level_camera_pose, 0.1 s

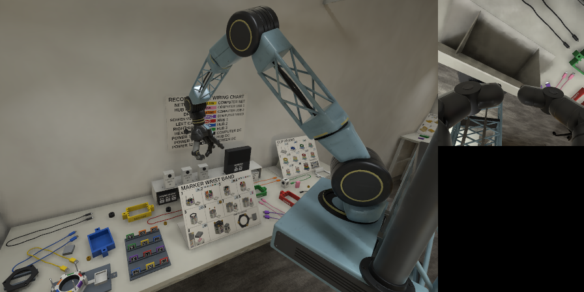R -49 477 978, 19 98 -6, 53 -5 84, 14, tips 0 -20 158, 30 123 158, 0 17 160, -30 123 158. Base. Camera 1636, 2 39 92, 100 -5 0
R488619494519598494553495584014t500500500i500500500m500500500r500500500 B500500500

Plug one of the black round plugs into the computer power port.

R488622494519598494553495584014i500502499r500502499
